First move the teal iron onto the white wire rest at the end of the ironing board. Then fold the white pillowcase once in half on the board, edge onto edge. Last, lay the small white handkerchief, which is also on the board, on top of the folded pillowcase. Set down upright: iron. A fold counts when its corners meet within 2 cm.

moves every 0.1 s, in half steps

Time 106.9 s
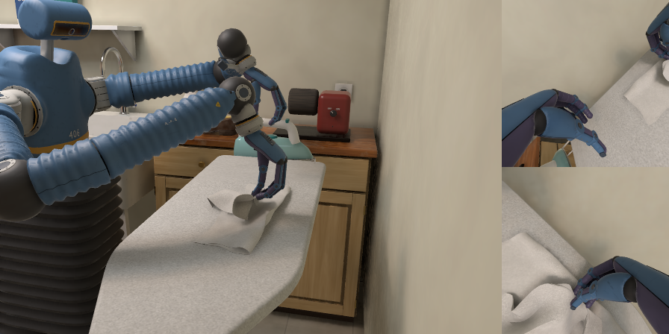C517 R514592502481598505595519476002t515530644i524548643m506546642r490544638e396571448 L514562576498600500403498525050t515491644i523426642m506426642r489426637e481537703

R528528496499500504500
R515512499500500502500
hold
hold
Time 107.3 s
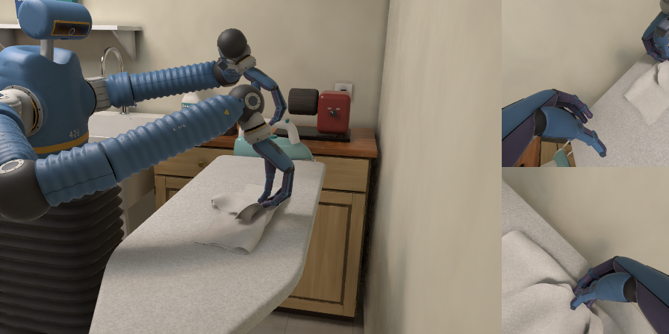C517 R517595501480598505595521476002t515530644i524548643m506546642r490544638e398572450 L514562576498600500403498525050t515491644i523426642m506426642r489426637e481537703

hold
hold
Rt501514499i498494496m500499498r500499499
Rt500500501i499507499m500510500r499512500
R498494502t500484500i500516499m500520500r500525500
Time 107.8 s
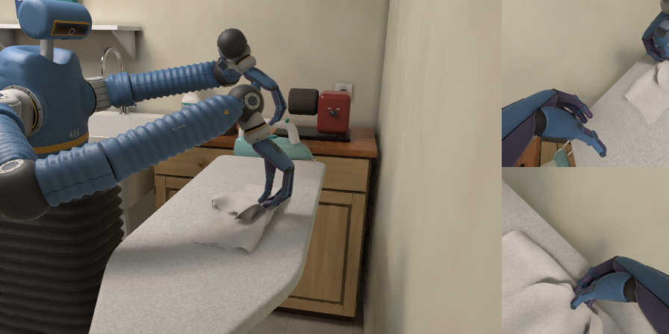C517 R517595501480598505595521476003t515532645i523550642m506549641r489548638e398572450 L514562576498600500403498525050t515491644i523426642m506426642r489426637e481537703

Rt500477499i500519500m500524501
Ri500518501r501510499
Rm500508500r500508499
Ri500505500
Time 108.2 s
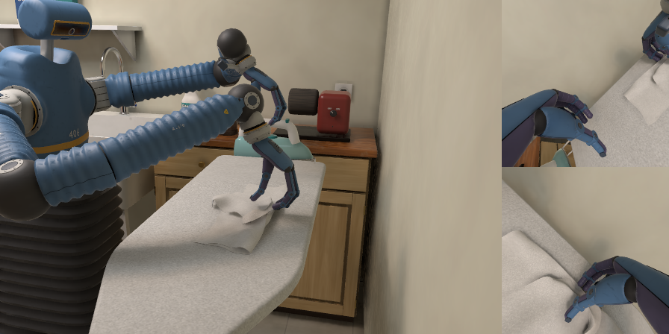C517 R516595501480598505595521476047t515511644i523572642m506573642r490570638e398572450 L514562576498600500403498525050t515491644i523426642m506426642r489426637e481537703

hold
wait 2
R500494502
hold
R502490502
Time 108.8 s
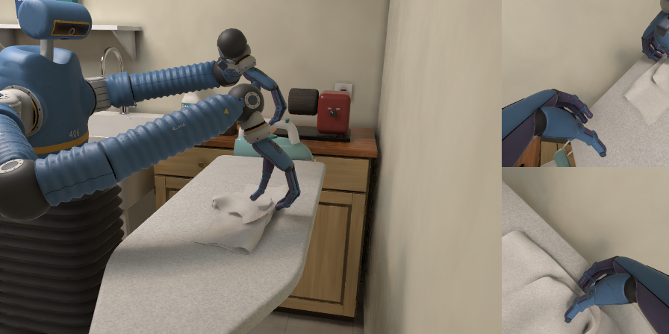C517 R517595501480598505595521476049t515510644i523574642m506574642r489574638e398572450 L514562576498600500403498525050t515491644i523426642m506426642r489426637e481537703

R504486501
R506474501498500498500
R504458501
R500442502499500496500
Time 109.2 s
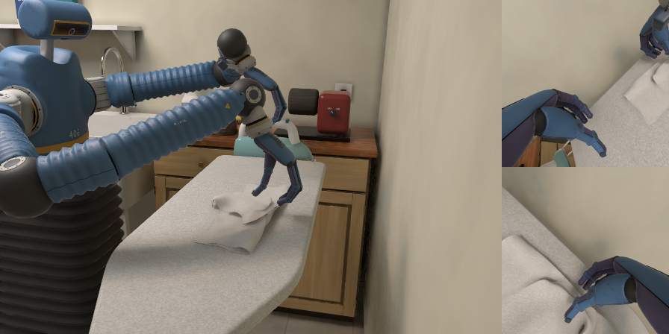C517 R518591501481598505595520476049t515510644i523574642m506574642r489574638e399570451 L514562576498600500403498525050t515491644i523426642m506426642r489426637e481537703

R493430503499500494500
R483428494
R470428479499500496500e481472486
R459436463497500493500
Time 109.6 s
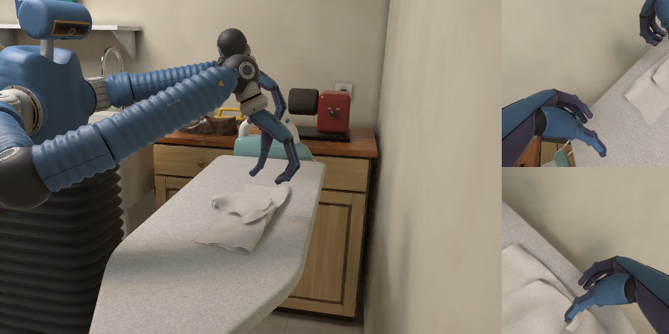C517 R515577499484599504596516476049t515510644i523574642m506574642r489574638e398565449 L514562576498600500403498525050t515491644i523426642m506426642r489426637e481537703

R446448446497500493500
R440458434499500494500
R439462430499500494500
R439464430499500496500
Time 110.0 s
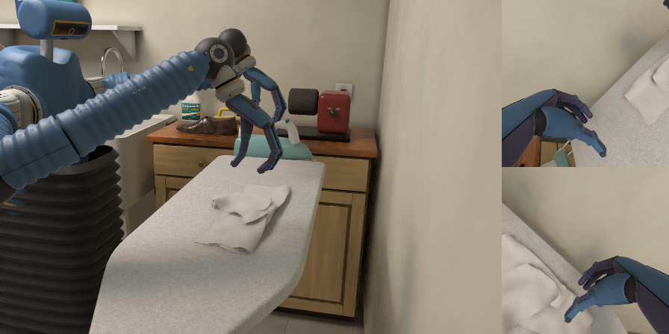C517 R505569487489599503596512475049t515510644i523574642m506574642r489574638e384562441 L514562576498600500403498525050t515491644i523426642m506426642r489426637e481537703

R439464432497500495500
R441464432497500493500e429490471
R442464437499500494500
R450470445499500496500
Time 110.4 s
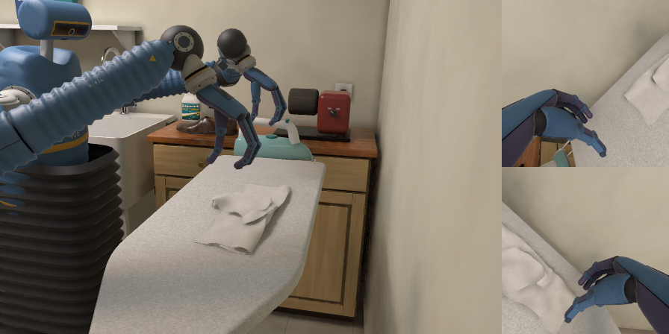C517 R492562471494600502597506475049t515510644i523574642m506574642r489574638e369560435 L514562576498600500403498525050t515491644i523426642m506426642r489426637e481537703

R463478462
R478486479
R489490492500500500500
hold
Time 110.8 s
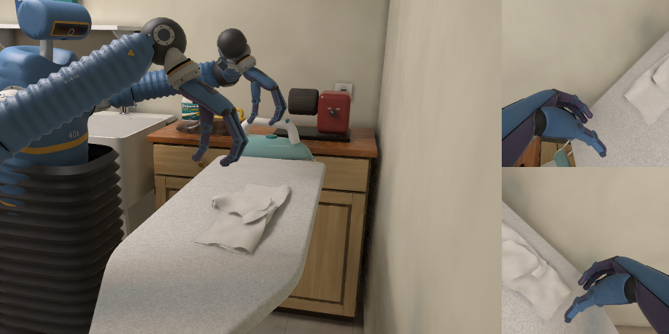C517 R487559464495600501597505475049t515510644i523574642m506574642r489574638e363560433 L514562576498600500403498525050t515491644i523426642m506426642r489426637e481537703

hold
hold
hold
hold
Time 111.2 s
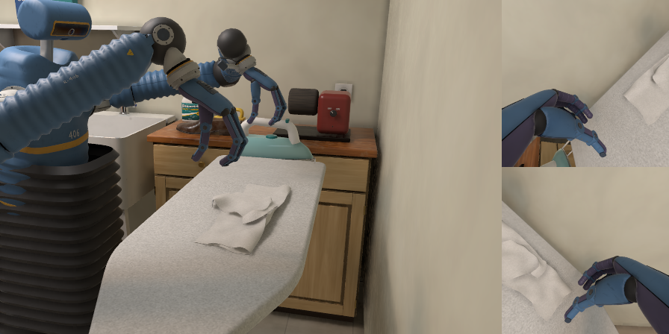C517 R487559464495600501597505475049t515510644i523574642m506574642r489574638e363560433 L514562576498600500403498525050t515491644i523426642m506426642r489426637e481537703

hold
hold
hold
hold
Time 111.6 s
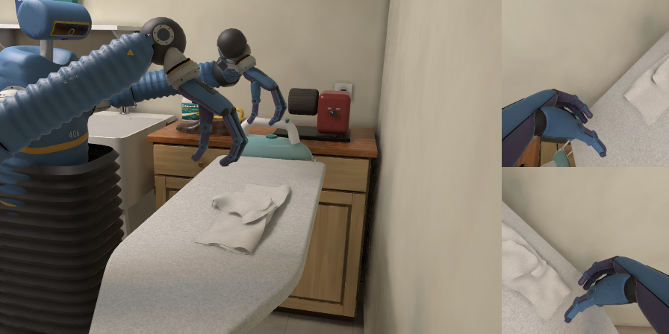C517 R487559464495600501597505475049t515510644i523574642m506574642r489574638e363560433 L514562576498600500403498525050t515491644i523426642m506426642r489426637e481537703

done
